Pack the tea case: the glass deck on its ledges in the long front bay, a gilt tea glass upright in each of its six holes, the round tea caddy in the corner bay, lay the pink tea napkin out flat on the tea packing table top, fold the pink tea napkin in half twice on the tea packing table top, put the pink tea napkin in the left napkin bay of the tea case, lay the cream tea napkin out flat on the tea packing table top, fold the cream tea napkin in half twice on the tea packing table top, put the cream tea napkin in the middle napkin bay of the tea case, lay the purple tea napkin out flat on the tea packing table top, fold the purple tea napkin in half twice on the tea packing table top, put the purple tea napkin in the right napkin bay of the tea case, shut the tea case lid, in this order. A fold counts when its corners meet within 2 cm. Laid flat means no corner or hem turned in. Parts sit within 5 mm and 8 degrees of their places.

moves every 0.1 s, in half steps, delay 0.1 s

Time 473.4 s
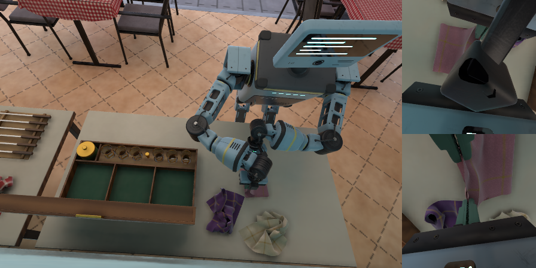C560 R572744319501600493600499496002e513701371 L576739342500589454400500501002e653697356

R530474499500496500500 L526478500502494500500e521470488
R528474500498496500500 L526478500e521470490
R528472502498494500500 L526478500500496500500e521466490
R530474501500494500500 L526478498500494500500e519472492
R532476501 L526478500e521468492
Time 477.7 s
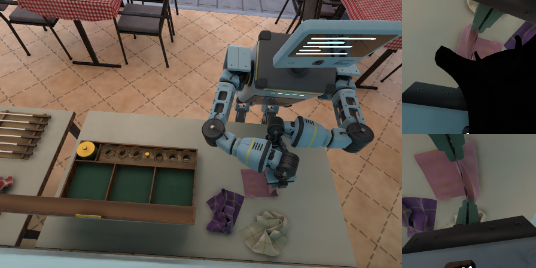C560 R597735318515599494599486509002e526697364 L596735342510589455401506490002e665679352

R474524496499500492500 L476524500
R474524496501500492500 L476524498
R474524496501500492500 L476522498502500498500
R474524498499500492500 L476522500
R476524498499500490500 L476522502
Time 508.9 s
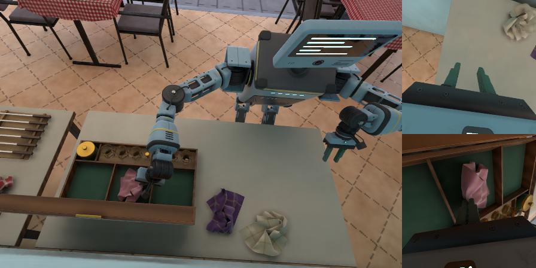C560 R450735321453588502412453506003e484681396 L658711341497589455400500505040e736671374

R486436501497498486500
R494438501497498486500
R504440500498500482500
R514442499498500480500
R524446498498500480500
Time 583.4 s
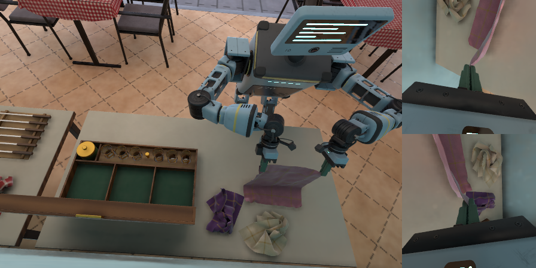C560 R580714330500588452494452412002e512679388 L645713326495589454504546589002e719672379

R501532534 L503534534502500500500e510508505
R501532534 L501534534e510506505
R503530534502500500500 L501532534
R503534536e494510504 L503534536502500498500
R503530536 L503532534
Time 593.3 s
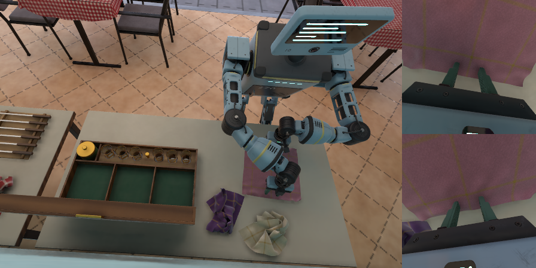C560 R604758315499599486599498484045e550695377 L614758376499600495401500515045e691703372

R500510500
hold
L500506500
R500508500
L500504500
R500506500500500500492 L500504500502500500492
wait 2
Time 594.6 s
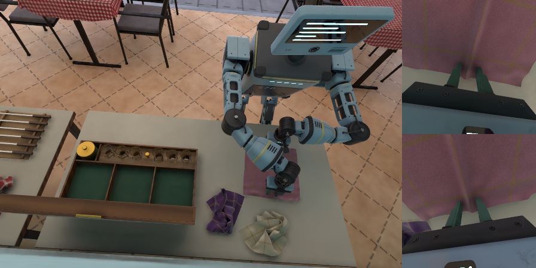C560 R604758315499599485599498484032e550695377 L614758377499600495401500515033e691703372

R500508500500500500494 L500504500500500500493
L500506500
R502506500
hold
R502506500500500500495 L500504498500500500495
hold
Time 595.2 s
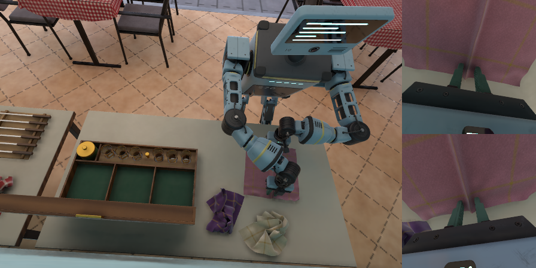C560 R604758315499599485599499484021e550695377 L614758377499600495401500515021e691703372

hold
hold
R500508500500500500493 L502506500500500500493
hold
hold
R500506502 L500504498500500498503
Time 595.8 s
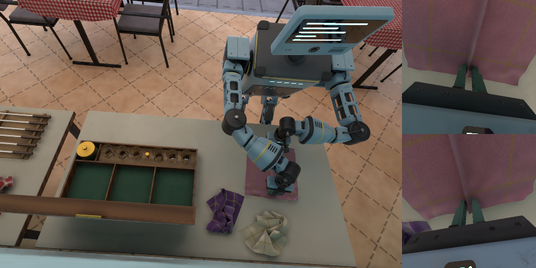C560 R604758315499599485599499484014e550695377 L614758377499600495401500515014e691703372

R500506502502500500496 L500504498500498498496
R500508500
L502506500
R500506500
R500506500500500500496 L502506500500500500496
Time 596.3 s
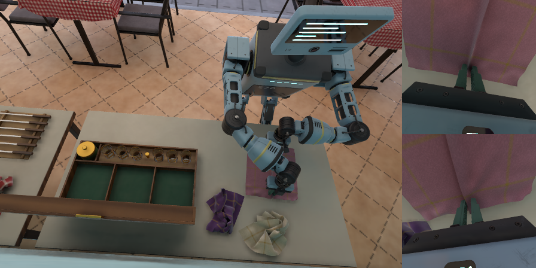C560 R604758315499599486599499484011e550695377 L614758377500600495401500515011e691703372

hold
R498508500500500500504 L500504500500500500504
hold
R498506500500500500495 L500506498500500500495
hold
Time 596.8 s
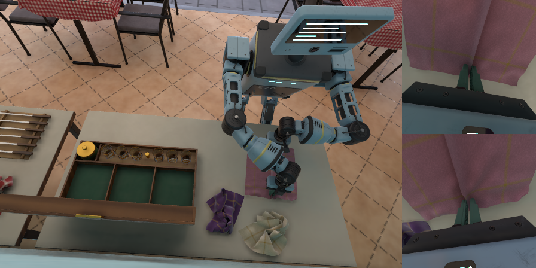C560 R604758315499599485599499484005e550695377 L614758377499600495401500515006e691703372

R500508500
L500504500
hold
hold
R500506500 L500506498
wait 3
R502502500 L502500500
R506498499 L504496500
R512486499500498500500 L508486499
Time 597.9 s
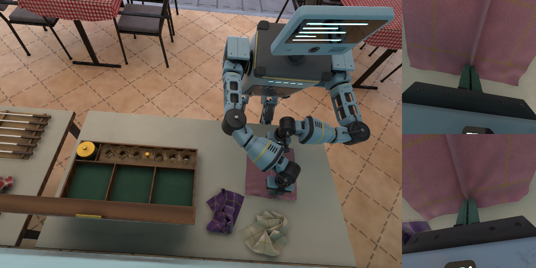C560 R604758315499599485599499484002e551695377 L615758377499600495401500515002e692703372

R518474500500496500500 L512474501498498500500
R522468500 L514468503498496500500
R524466500502496500500 L516466501500496500500
R526466502502496500500 L518464500500496500500
R526464502500496500500 L518464500
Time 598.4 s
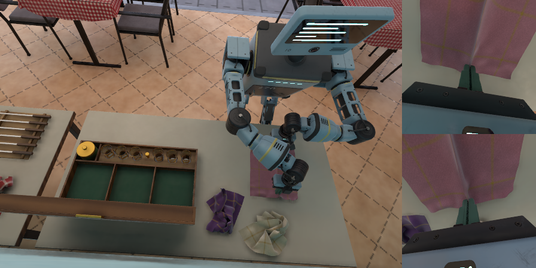C560 R610751316500599486599499487002e554692376 L618750377499600494401500512002e695700372

R526462500500496500500 L518464500500498500500
R524462500 L520462500500496500500
R524466500500498500500 L518462500
R522466500 L518464500
R524466502500498500500 L518466500500498498500e516474501
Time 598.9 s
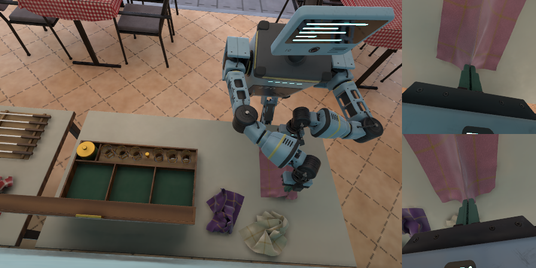C560 R617740316500599486599499490002e561686376 L624739377499600494400500510002e700694372

R524466500500496500500 L520464500e516472501
R524466500 L522464500502498500500e516478503
R524466500500498500500 L520466500502496500500e516482503
R526464498 L518466500e514478503
R526464498500498500500 L518466500500498500500e518466504
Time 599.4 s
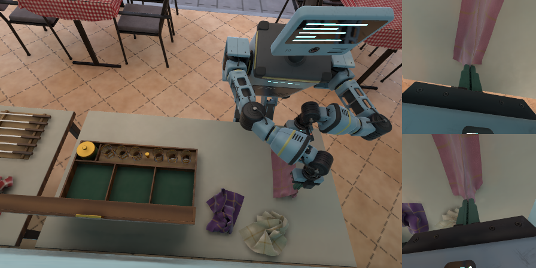C560 R624730316501599486600498492002e569681377 L629729377500600494400500507002e705687373

R524470500 L516470501500498500500e521454506
R520472498498498500500 L514474501
R514482499 L512482501500498500500
R508492499500498500500 L508490499
L502494498
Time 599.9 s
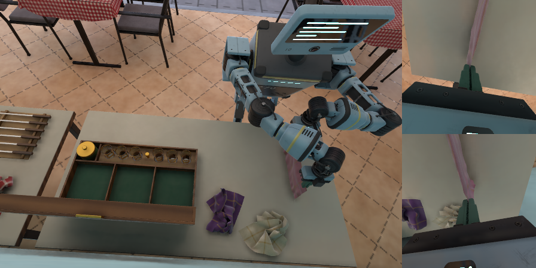C560 R629724316501599486600498494002e576677379 L633723377499600494400500506002e709680374

L500498500
hold
hold
hold
hold
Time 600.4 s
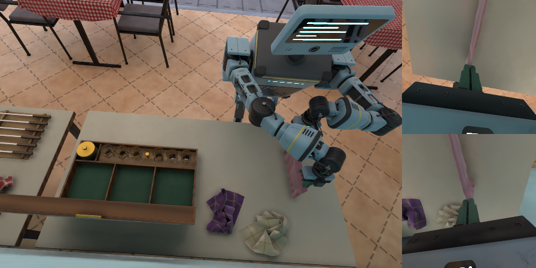C560 R629724316501599486600498494002e576677379 L633723377500600494400500506002e709680374

hold
hold
hold
hold
hold
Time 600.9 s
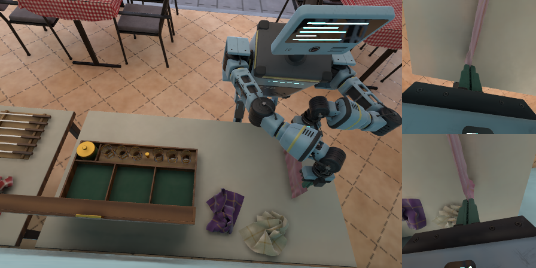C560 R629724316501599486600498494002e576677379 L633723377500600494400500506002e709680374

hold
R498502500 L498502500500500498500
R494504501500500498500 L494506499
R490508501499500494500 L488510499500500496500
R484514499501500492500 L484514501499500494500
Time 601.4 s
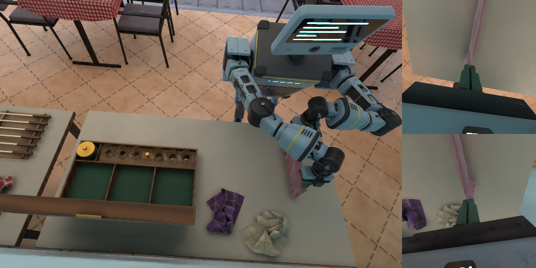C560 R628725316503599485600497494002e573678378 L632724377501600494400502506002e707681373

R480516502501500490500 L482516502499500492500
R478516502499500490500 L480520502499500490500
R476518502499500492500 L478520502499500490500e463484491
R476520502499500492500 L478520500499500492500e465474493
R476518504499500492500e456510498 L480520500499500494500e467484493
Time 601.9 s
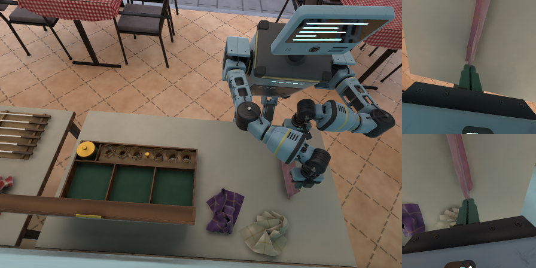C560 R621730316511598485599488494002e560683376 L626729377510599493401510506002e697678371

R478518502 L480520502500500496500
R480520502500500496500 L478520502500500496500
R478526502502500496500 L478522502500500496500
R478520500500500496500 L478520500500500496500
R480520502500500496500 L480520500
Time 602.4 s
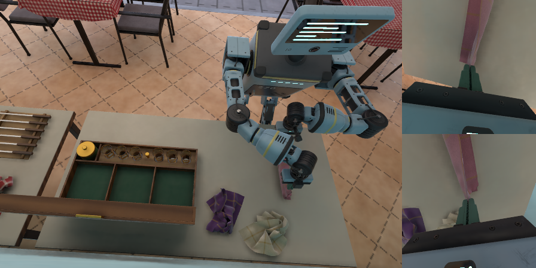C560 R615735316515598485599484494002e551686376 L620735378514599493401514506002e689680370

R480520502500500496500 L482518502500500496500
R480520500 L480518502
R478520500500500496500 L478520502498500496500
R478522502 L478522502500500496500
R478522500500500496500 L478520502500500496500
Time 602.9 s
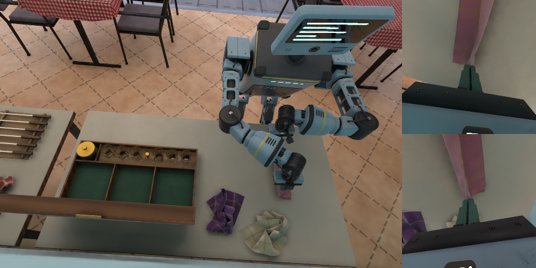C560 R610740317518597485598481494002e545690377 L615740378517598493402517505002e682682369

R480522500500500496500 L480520502
R478520502500500496500 L480520502500500496500
R478520502500500496500 L480520502500500496500
R480520502500500496500 L478520504500500496500
R478520502500500496500 L480520504
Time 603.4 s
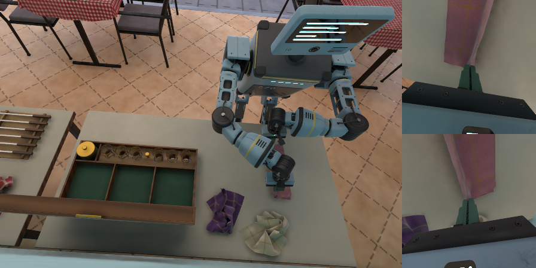C560 R604747317522596485597477494002e537695379 L609746379521598493402521505002e673686370

R478520502500498496500 L480520502500500496500
R478520502500500496500e476506506 L478522502
R478520502 L476520502500500498500
R478516502500500498500 L476518502500500498500
R478516502 L474516502
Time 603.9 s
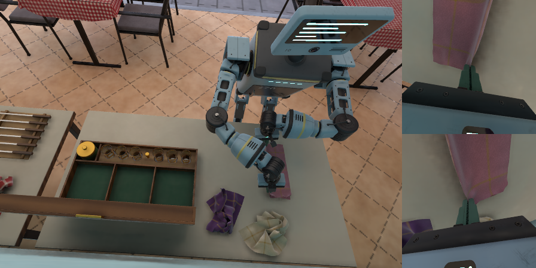C560 R598752317524596484596474494002e531697381 L603752379524597493403524505002e665689371

R476516500 L474516502e472502506
R478514500 L476514500
R482514502 L480510500
R486510501 L488506501
R492504501 L492504501
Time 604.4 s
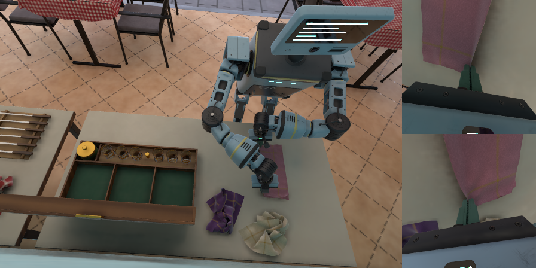C560 R593756317525596484596474494002e527699382 L597755379524597493403524505002e660690372

R498500500
hold
hold
R500500500500500500514 L500500500500500500514
R500500500500500500510 L500500500500500500510
L500498500
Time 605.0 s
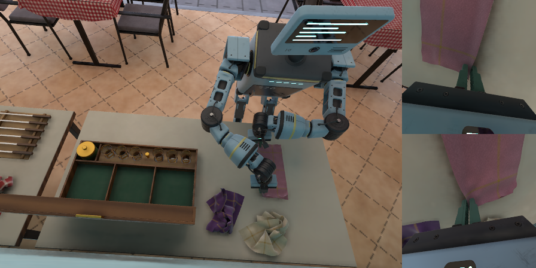C560 R592756318525596484596474494012e526699383 L596755379523597493403524505012e659690372

hold
R500498500500500500514 L500498500500500500514
hold
R500496500500500500518 L500498500500500500519
L502498500
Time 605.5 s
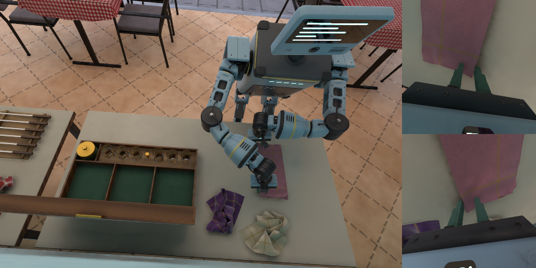C560 R592755318524596484596474494038e526699383 L596755379523597493403524505038e659690372

L502498500
hold
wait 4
R500494500 L498494500
R500484500 L498484500500500504500
R496470500500500504500 L498470500501500510500
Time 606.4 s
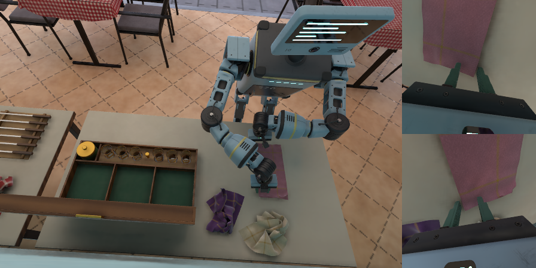C560 R592754318525596484596474494038e526698382 L596753379523597493403524505038e660689372

R494454503501500506500 L500454500501500514500
R496450504502506504505 L508452497501506516505
R497464508506518501500 L520464494501520512500
R497480512508526499503 L531478489503528508500
R499488514508530497500 L537486487503530508500
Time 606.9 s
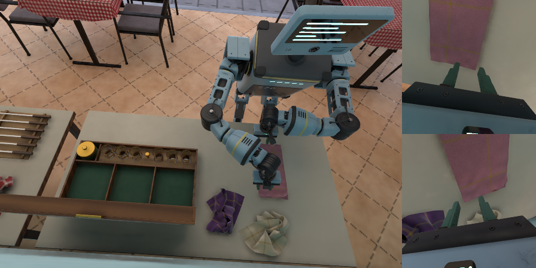C560 R591744319521597485596477485043e526693382 L599743379511599492402512515043e671685370

R499490514510532497500 L539490487503532508500
R499492514510530499500e498488500 L539490489503532506500e556492497
R499492514508530499505 L537490489504530506504e556492499
R499490514508530497500 L537490489505530508500e556496501
R499492514510530497500 L537490489503530508507
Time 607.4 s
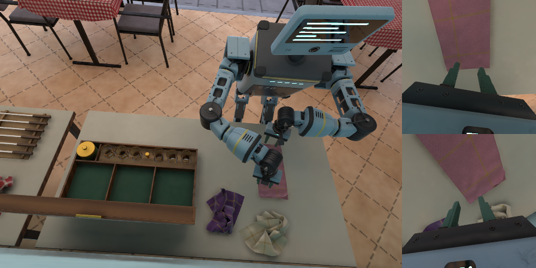C560 R590741323518597487587478456047e524691382 L610740375501600494410504544047e687684369

R499490514510530497500 L537488487503530506500
R499490514508530497505 L539488487503532506500
R497492514508530497500 L541490488503532506500
R497492516510530499500 L539490489503530508504
R499492516510530499500 L537490487505530508500
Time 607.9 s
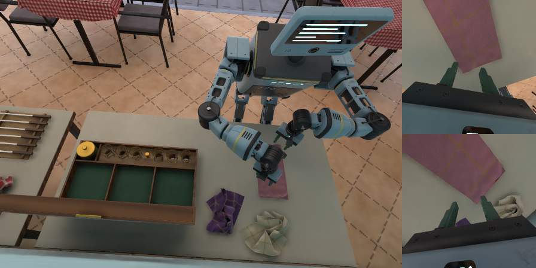C560 R590739327518598490569481431052e523691383 L620737372493600496427497568054e703685372

R502494518508530497500 L531494483503532506500
R500498520508530497500e490494505 L520498478500532504500
R502500524508530499505 L508500473498530502500
R504500528508530499500 L499502466496530502500
R507504532508530499497 L495506462496532502504
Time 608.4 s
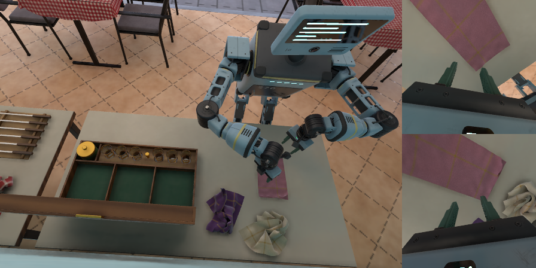C560 R590738333516598493546486412057e521690384 L626736366488599500451494587054e709686374

R507502530508530499500 L493504462496532502500
R507502530508530499500 L493504464496532502497
R507502530508530497500 L493506462494532503500
R507502530508530497500 L493506462494530503500
R507502530508530499500 L493504462496530502500e492496497
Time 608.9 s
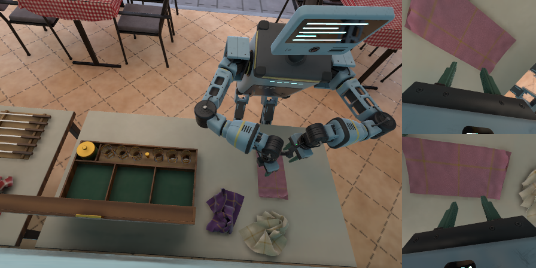C560 R592738342516599495519492402054e519692385 L624737356486599500479497598055e707687373

R506502528508528499500 L495502464496530502500
R504502526508526499500 L495500468496528502500
R504500520506520499500e494496503 L496500478496520502500
R503500512504512500500 L497502486498512502500
R501500506502506500500 L499502492498508502500
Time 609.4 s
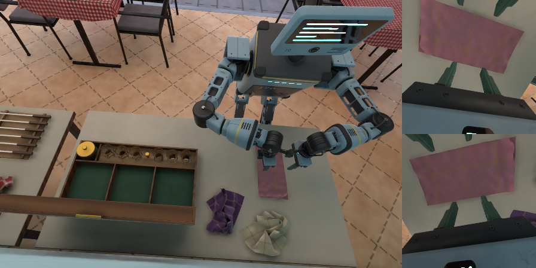C560 R593739348515599498495498400054e518692385 L623738348484599501503500600055e705687373

L500500496
hold
hold
hold
R502500496500500500503 L500500496
R499502490498500498492 L497502490500500500503
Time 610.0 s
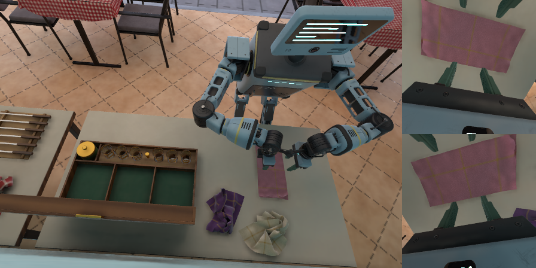C560 R593739349515599498494499400054e517692385 L623738347483599501506500600055e705687373

R498504482 L494506478
R496508474498500498481 L493508468500500500493
R497510466 L493508460498500502500
R497510462498500496491 L492508456
R497508462 L492510456498500502500
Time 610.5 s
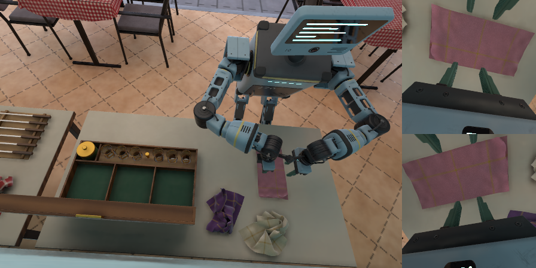C560 R593741341518598496493497400028e519694385 L621740338482598500506501600051e700689372

R495508462498500496491 L490510457498500502497
R495508462498500496500 L490510457498498502507
R495508462498502496491 L492510456498498502500
R497508460498502496500 L492510456498500502500e474500496
R499510460498500496490 L492510456498500502496e472500496
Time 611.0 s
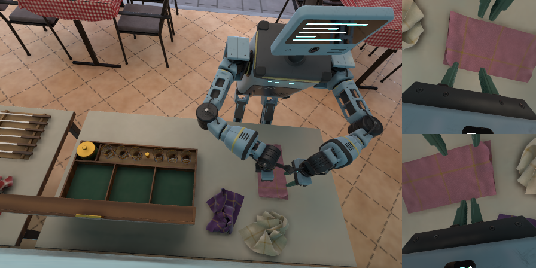C560 R591743330521598495493496400010e523695383 L619743326480598500506502600048e693690370

R499512464498500496500 L490508457496500502500e472500496
R499516466498500496500 L488510457498500502496
R502520474 L489514463498500502500
R504526482498500500500 L488524473
R507534487 L488532481
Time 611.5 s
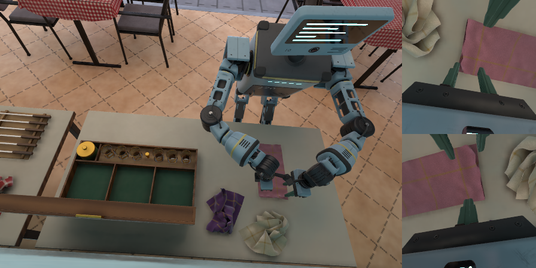C560 R592747323524597494493495400000e526697382 L616746316479598498506503600043e686691370

R507538491e512510499 L489538489
R504536496 L493540493
R502528498 L496536496
R500524500 L498526498
R502514498 L498512498
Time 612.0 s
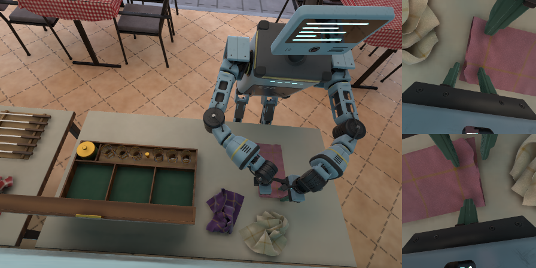C560 R593757321523597493493495400000e530701382 L614756314479598498506503600043e680697370

L500506500
L500502500
R498500500
hold
hold
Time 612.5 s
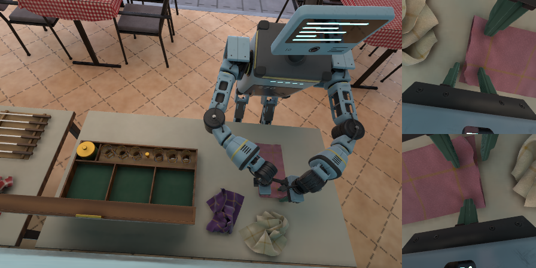C560 R593758321523597493493494400000e530701382 L614757314479598498506503600043e679697370

hold
L500498500500500500503
L500496502500500498495
L502490502502500496500
L502486500501500494490
L502484498503500492500
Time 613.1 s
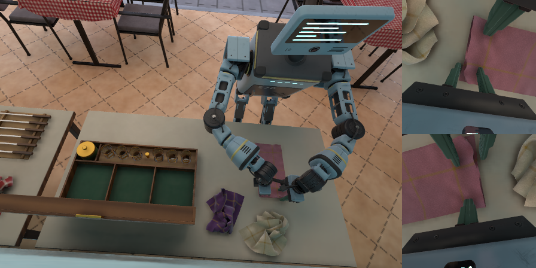C560 R593758321523597493493494400000e530701382 L614755314481598499506503600033e678695370

L504484500503500490494
L506486499501500490500
L508488499501500492489
L512494499
L516498499500500498492
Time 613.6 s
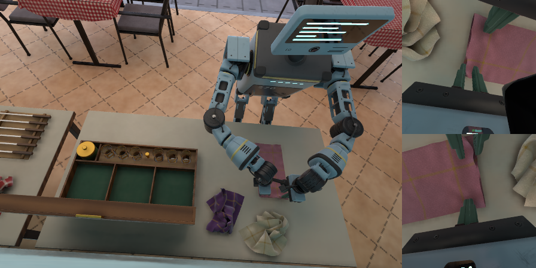C560 R593758321523597493493494400000e530701382 L616751314489599500506500600016e675693370

L520500496
L518498496500500500494
L514502499
L510508501
L504512502
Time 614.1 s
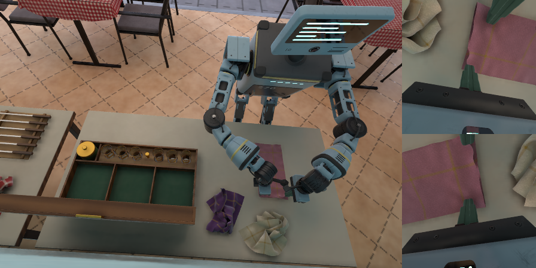C560 R593758321523597493493494400000e530701382 L620752313489599500506500600000e679693370

L500514502
L496516504
L497512506
L497506506
L498504504
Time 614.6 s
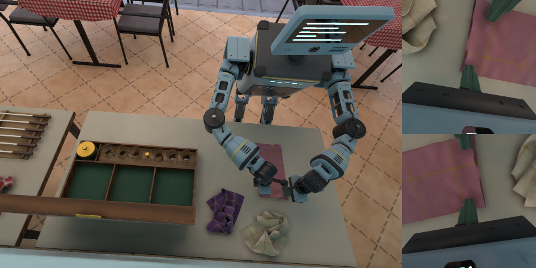C560 R593758321523597493493494400000e530701382 L620755314489599500506500600000e679695370

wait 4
L500500500
L500502502
L498504502
L498504502
Le500494498
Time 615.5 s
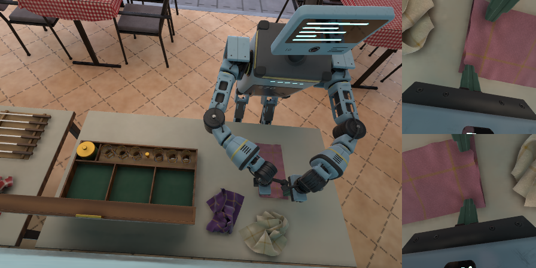C560 R593758321523597493493494400000e530701382 L619756315489599500506500600000e679696370

L500502500
hold
hold
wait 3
L500502500
hold
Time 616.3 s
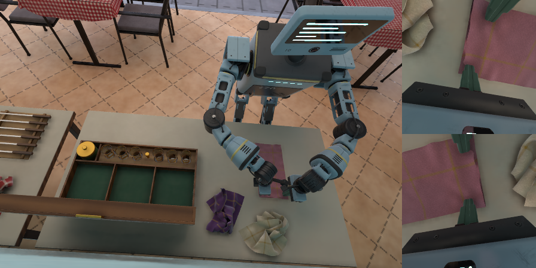C560 R593758321523597493493494400000e530701382 L619756315489599500506500600000e680695370

L502504498
L504504496
L504502496
L501500494
L501500494
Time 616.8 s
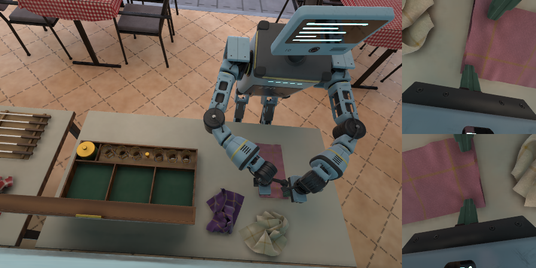C560 R593758321523597493493494400000e530701382 L620757314489599500506500600000e679695370

L502502496
L504502496
L503500494
L501500494
L502502498
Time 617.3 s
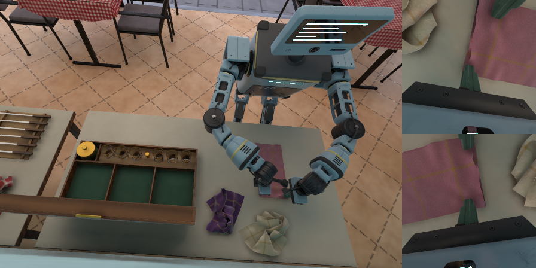C560 R593758321523597493493494400000e530701382 L621757313489599500506500600000e678695370

L502506500
hold
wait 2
R500498500 L502500500
R500492500 L502494500
R500482500 L500484498
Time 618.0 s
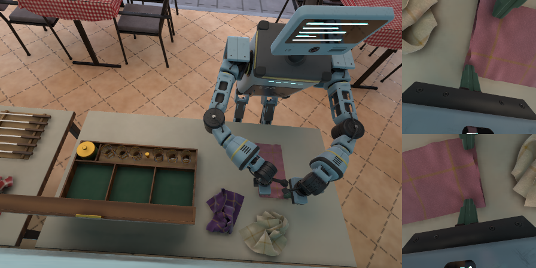C560 R593758321523597493493494400000e530701382 L621758313489599500506500600000e678696370

R502474502 L500474500
R502470502 L500468504
R500468504500500500514 L501468508500500500514
R499474510502500502507 L499474514500500502507
R500480518502500504510 L498480522500500504505
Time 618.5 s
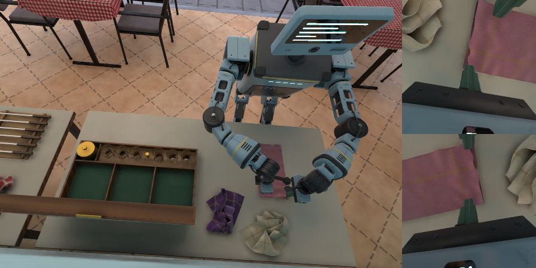C560 R593750322523597493493494400004e529698382 L621750314489599500506500600009e681692370

R502486526502500504500 L499484530
R503490532502500504505 L497486534502500504505e530492501
R501490534504500506500 L497488536e532490503
R501490532504500506504 L499490536500500504504
R501492530504500506500 L501490532
